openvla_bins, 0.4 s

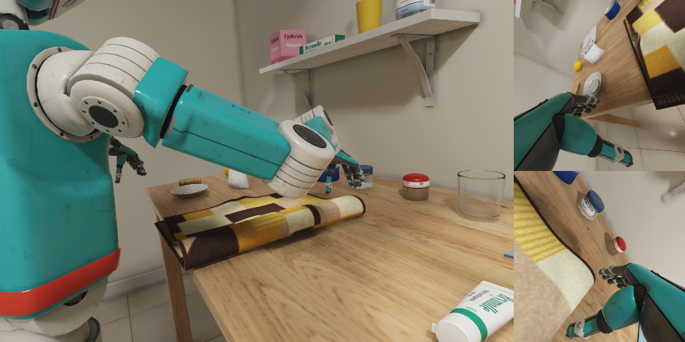R 184 35 653, 9 98 20, 84 -18 52, 63, tips 10 -8 81, 14 69 82, 3 70 83, -8 70 80, -18 69 67. L -317 13 746, 9 97 21, -48 22 -85, 63, tips 10 7 81, 14 -70 82, 3 -70 83, -8 -70 80, -19 -69 67. Camera 265, -9 -98 -20

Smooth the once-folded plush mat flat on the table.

130 137 129 129 127 127 255 128 128 128 128 128 128 128 128 128 128 128 128 128 128 128 128 128 128 128 128 128 255 128 128 128 128 128 128 128 128 128 128 128 128 128 128 128
